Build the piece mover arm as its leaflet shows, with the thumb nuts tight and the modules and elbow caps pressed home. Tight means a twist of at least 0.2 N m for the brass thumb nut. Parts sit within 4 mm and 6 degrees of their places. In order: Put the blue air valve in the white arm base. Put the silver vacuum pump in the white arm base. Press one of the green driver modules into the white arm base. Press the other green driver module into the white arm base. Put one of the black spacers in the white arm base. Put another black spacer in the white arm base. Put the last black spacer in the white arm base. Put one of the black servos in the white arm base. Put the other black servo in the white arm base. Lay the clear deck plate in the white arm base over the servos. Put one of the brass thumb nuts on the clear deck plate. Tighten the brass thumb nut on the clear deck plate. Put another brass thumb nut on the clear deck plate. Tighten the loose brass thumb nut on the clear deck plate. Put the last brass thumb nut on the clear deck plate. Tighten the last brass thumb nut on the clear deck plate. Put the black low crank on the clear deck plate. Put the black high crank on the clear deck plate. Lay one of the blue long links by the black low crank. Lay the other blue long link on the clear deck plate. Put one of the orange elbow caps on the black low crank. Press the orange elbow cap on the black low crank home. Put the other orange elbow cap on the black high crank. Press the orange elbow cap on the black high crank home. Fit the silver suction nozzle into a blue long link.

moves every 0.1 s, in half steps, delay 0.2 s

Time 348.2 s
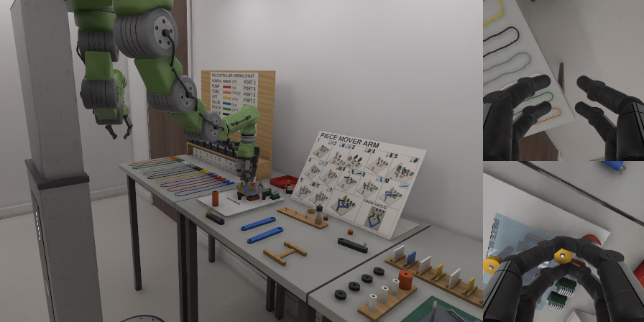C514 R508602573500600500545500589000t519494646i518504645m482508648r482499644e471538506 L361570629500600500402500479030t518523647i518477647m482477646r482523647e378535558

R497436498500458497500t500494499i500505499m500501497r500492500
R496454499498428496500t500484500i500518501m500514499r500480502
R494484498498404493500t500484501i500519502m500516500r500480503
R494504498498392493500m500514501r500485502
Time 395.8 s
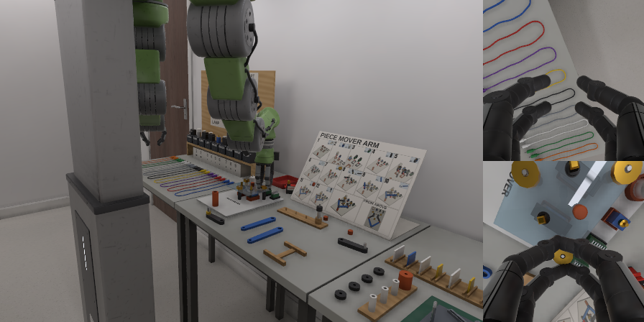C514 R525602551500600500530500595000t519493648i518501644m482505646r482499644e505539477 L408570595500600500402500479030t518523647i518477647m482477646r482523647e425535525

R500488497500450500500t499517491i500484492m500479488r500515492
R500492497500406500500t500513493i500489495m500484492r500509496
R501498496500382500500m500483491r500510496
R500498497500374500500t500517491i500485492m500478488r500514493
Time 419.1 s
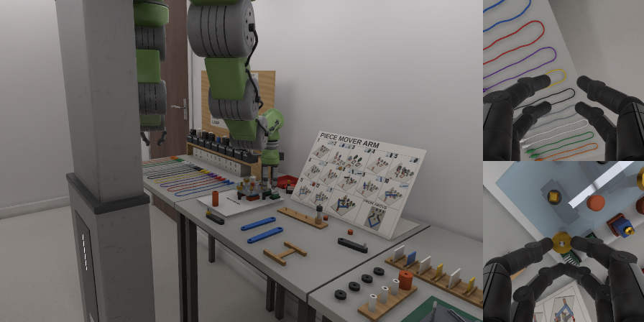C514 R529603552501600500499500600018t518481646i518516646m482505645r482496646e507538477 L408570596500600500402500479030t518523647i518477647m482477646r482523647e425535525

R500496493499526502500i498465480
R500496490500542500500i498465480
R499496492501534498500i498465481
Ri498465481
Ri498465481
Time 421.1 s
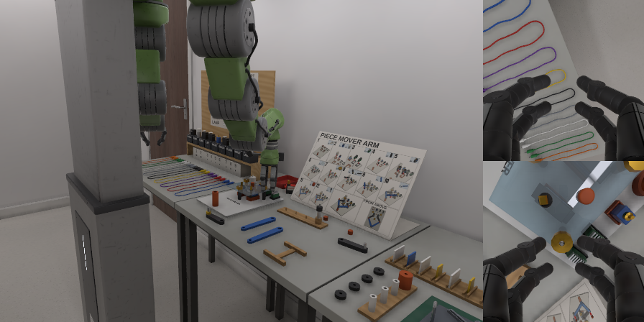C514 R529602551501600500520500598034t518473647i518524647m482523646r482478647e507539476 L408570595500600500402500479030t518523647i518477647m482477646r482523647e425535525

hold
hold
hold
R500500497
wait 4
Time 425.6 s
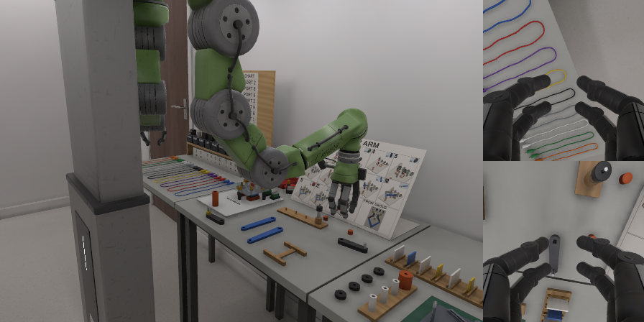C514 R579595473499600501564500577031t518476647i518524647m482524647r482477647e514551436 L408570595500600500402500479030t518523647i518477647m482477646r482523647e425535525

R510558480
R503548492
R498528499
hold
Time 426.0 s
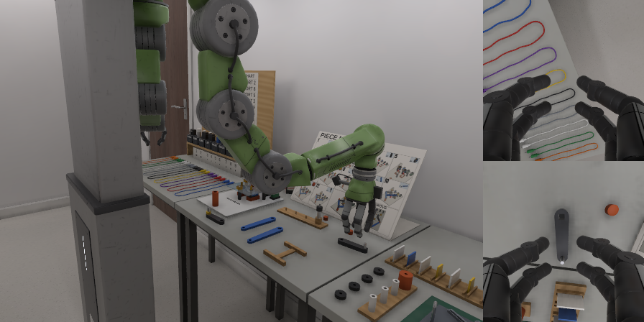C514 R585605463499600500568501573031t518476647i518524647m482524647r482477647e516553434 L408570595500600500402500479030t518523647i518477647m482477646r482523647e425535525

hold
hold
R498512499502502501500
R496526499
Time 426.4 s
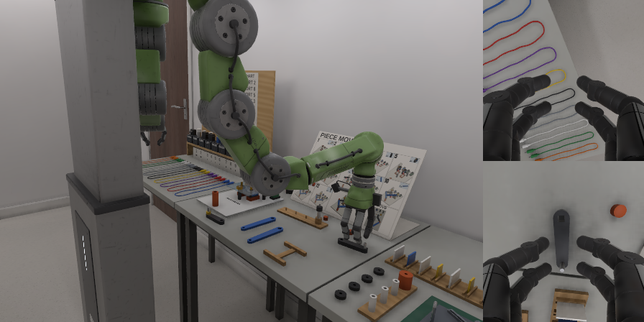C514 R585608463499600500568500573031t518476647i518524647m482524647r482477647e515554434 L408570595500600500402500479030t518523647i518477647m482477646r482523647e425535525

R496534499500502500500
R496532499
R498518499
Re496492499
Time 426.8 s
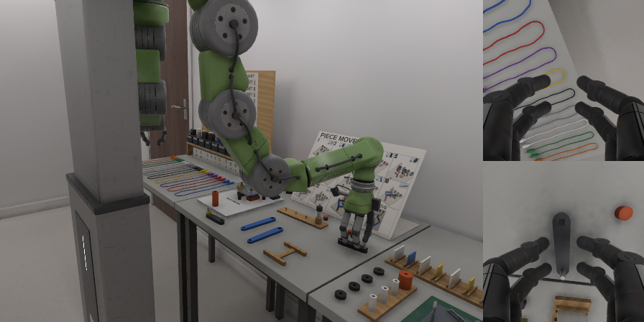C514 R585613464499600500569501572031t518476647i518524647m482524647r482477647e515554433 L408570595500600500402500479030t518523647i518477647m482477646r482523647e425535525

R500500497
Rt500503500i500497500m500496500r500503500
Rt500505500i500495500m500494500r500505500
Rt500505500i500495500r500505500
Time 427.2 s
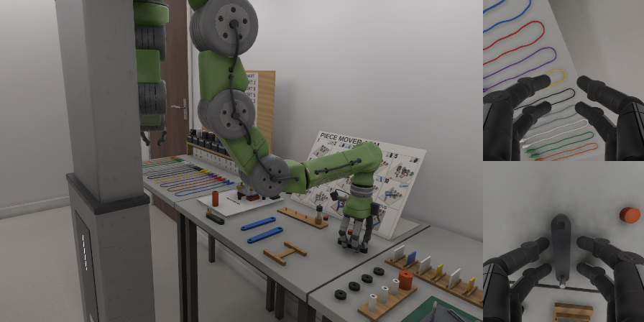C514 R585615464499600500569500572031t518476647i518524647m482524647r482477647e514554433 L408570595500600500402500479030t518523647i518477647m482477646r482523647e425535525

Rt500505500i500495500m500494500r500505500
Rt500505500i500495500m500494500r500505500
Rt500505500i500495500m500494500r500505500
Rt500506500i500495500m500494500r500505500
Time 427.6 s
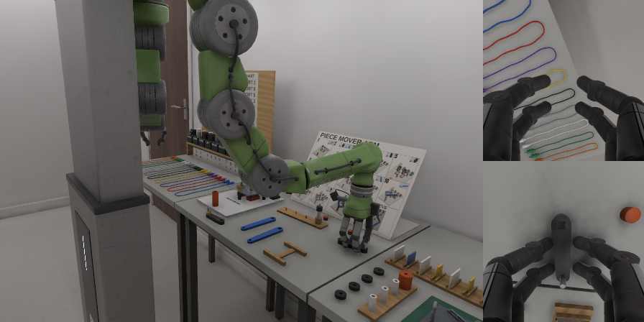C514 R585615464499600500569500572021t518482647i518519647m482519647r482481647e514554433 L408570595500600500402500479030t518523647i518477647m482477646r482523647e425535525

R498500499t500504498i500494498m500494498r500506498
Rt500512494i500482492m500481491r500518492
Rt500520490i500471485m500470484r500528485
Rt500522488i500468482m500468481r500531482
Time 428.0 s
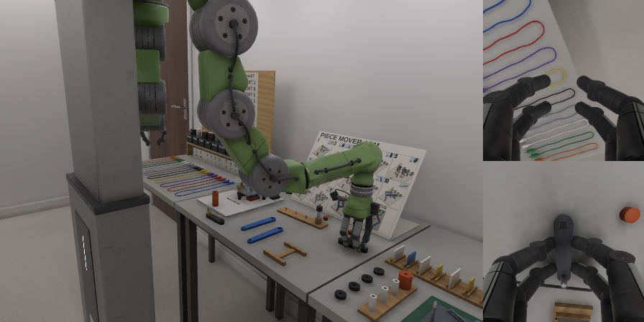C514 R585615464499600500569500572015t518485647i518516647m482515648r482484647e514554433 L408570595500600500402500479030t518523647i518477647m482477646r482523647e425535525

Rt500522489m500469482r500531483
hold
Rm500469483r500530484
hold
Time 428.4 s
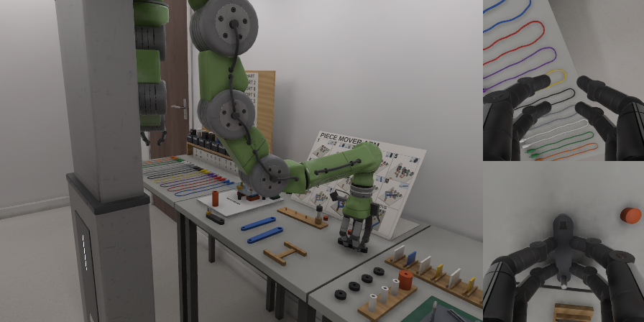C514 R585615464499600500569500572011t518487646i518514646m482514646r482486646e514554433 L408570595500600500402500479030t518523647i518477647m482477646r482523647e425535525

R498494499
R498478499
R498460499
R495436504500494500500
R485422513500482500500
R461428541500454500500
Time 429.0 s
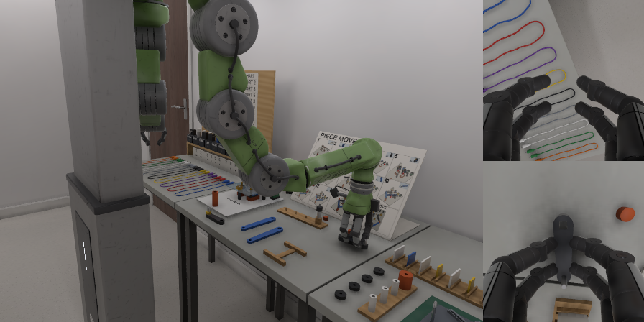C514 R585611464499600500569500572011t518487646i518514646m482514646r482486646e514554433 L408570595500600500402500479030t518523647i518477647m482477646r482523647e425535525

R439450567500426500500
R420472585499406502500
R414482593499398502500
R410488595500394500500
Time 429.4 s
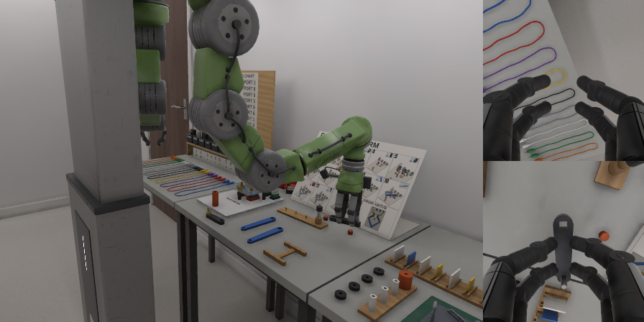C514 R578598471500600500545500589011t518487646i518514646m482514646r482486646e511552435 L408570595500600500402500479030t518523647i518477647m482477646r482523647e425535525

R411488593502394501500
R411488593502394501500
R413488594500396503500
R413488594502394501500
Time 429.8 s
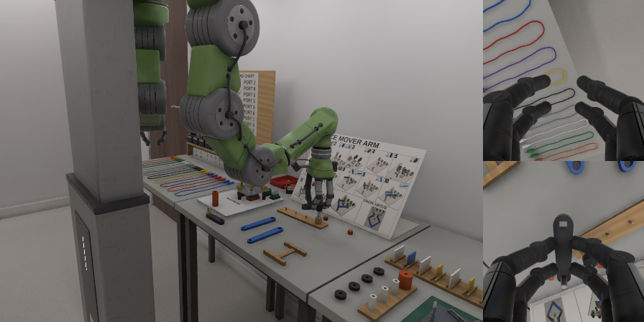C514 R560595491501600499473501596011t518487646i518514646m482514646r482486646e506550438 L408570595500600500402500479030t518523647i518477647m482477646r482523647e425535525

R413488594502394501500
R410488595502394501500
R410486595502394501500
R411488593502394501500
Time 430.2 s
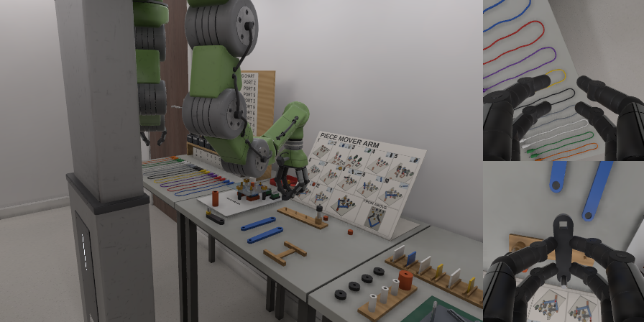C514 R542593510501600499415501552011t518487646i518514646m482514646r482486646e504547446 L408570595500600500402500479030t518523647i518477647m482477646r482523647e425535525

R413488594502394501500
R412486596502394501500
R410486595502394501500
R410486595503394502500
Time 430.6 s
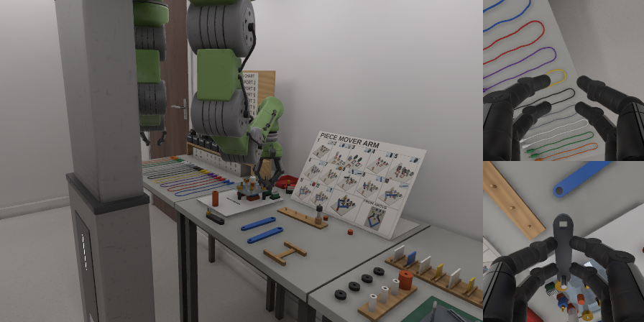C514 R524591530501600499402501480011t518487646i518514646m482514646r482486646e501542458 L408570595500600500402500479030t518523647i518477647m482477646r482523647e425535525

R413486594503396502500
R419490587503402502500
R427498575502414501500
R449518554503438500500
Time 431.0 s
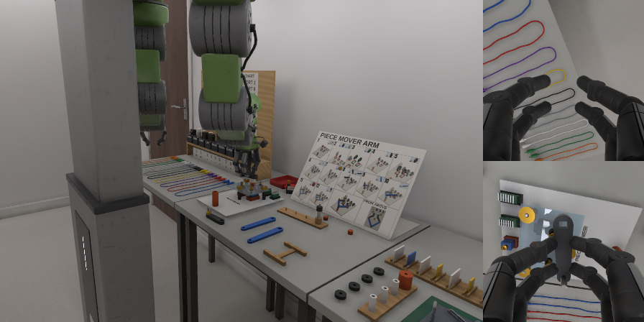C514 R505588550500600499442499418011t518487646i518514646m482514646r482486646e496533474 L408570595500600500402500479030t518523647i518477647m482477646r482523647e425535525

R469534534504462501500
R486544515503482502500
R496540505
R500526497503498500500
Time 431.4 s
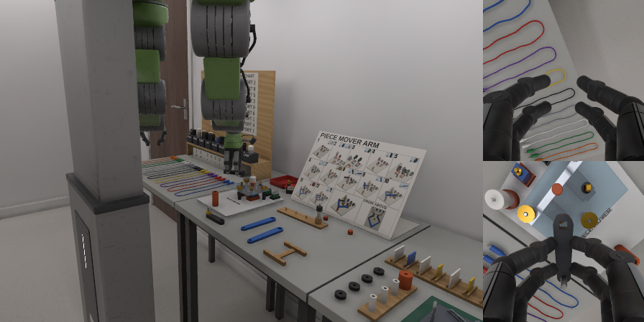C514 R494592562501600499486499401011t518487646i518514646m482514646r482486646e492527485 L408570596500600500402500479030t518523647i518477647m482477646r482523647e425535525

R501508496503500500500
R500498497
hold
hold
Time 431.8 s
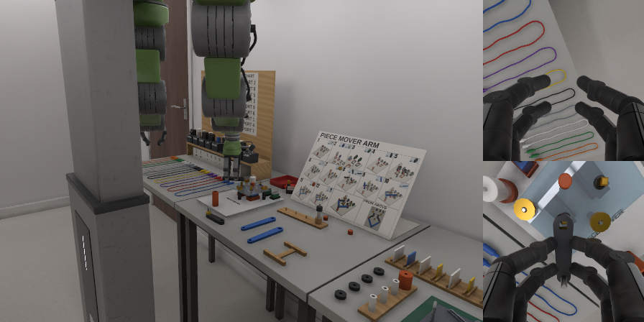C514 R493598563500600500489500401011t518487646i518514646m482514646r482486646e492528486 L408570595500600500402500479030t518523647i518477647m482477646r482523647e425535525

R501500496
R501502496
hold
hold
hold
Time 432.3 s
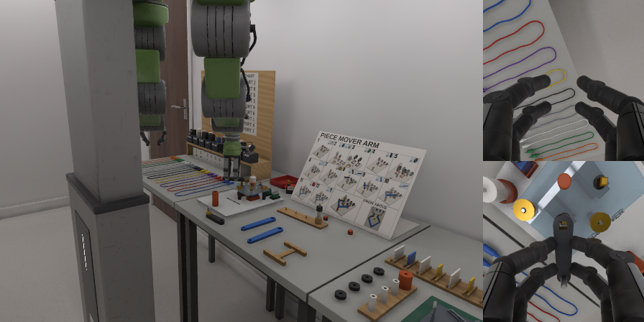C514 R493598563500600500489500401011t518487646i518514646m482514646r482486646e492528486 L408570596500600500402500479030t518523647i518477647m482477646r482523647e425535525

R500502497
R500506497
R500510497
R500512497
R500516497
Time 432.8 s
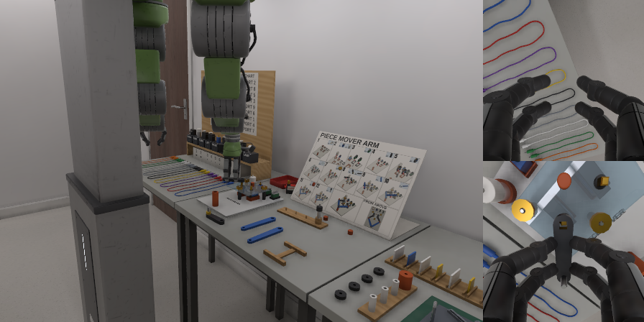C514 R493599563500600500488500401011t518487646i518514646m482514646r482486646e492528486 L408570595500600500402500479030t518523647i518477647m482477646r482523647e425535525

R500516497
hold
R500502497
hold
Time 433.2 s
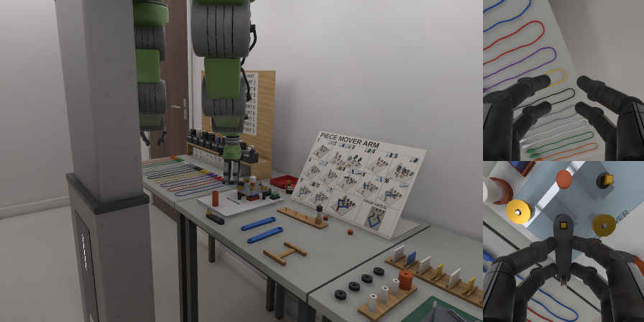C514 R493602563500600500488500401011t518487646i518514646m482514646r482486646e492528486 L408570595500600500402500479030t518523647i518477647m482477646r482523647e425535525

hold
Rt500511496i500483493m500483493r500516493
Rt500501500i500499500m500499500r500501500
Rt500499500i500501500m500501500r500499500
Rt500499500i500501500m500501500r500499500
